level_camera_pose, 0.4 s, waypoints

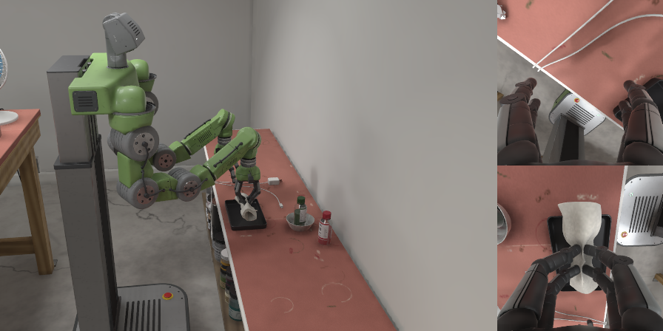R 12 856 1631, 0 100 0, -99 0 -16, 0, tips 19 -5 145, 18 11 146, -18 10 146, -18 -7 146. L -88 874 1903, 0 100 0, 75 0 -66, 126, tips 18 74 147, 18 -74 147, -18 -74 147, -18 74 147. Camera 956, 1 40 92, 100 -2 0
R503714658500600500401500484000t500500500i500500500m500500500r500500500 L478718726500600500575500434126t500500500i500500500m500500500r500500500

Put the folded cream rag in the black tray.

R502721667500600500401500483000t499531478i500456467m500455463r500544463
